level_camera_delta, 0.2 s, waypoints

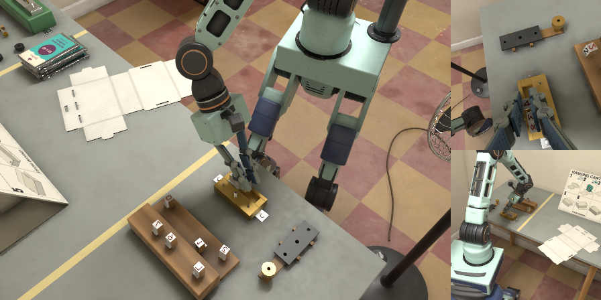R 45 687 452, 36 86 -35, -71 1 -71, 14. Base. Camera 1557, 0 79 61, 100 0 0

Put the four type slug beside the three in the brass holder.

R498503501500500500486
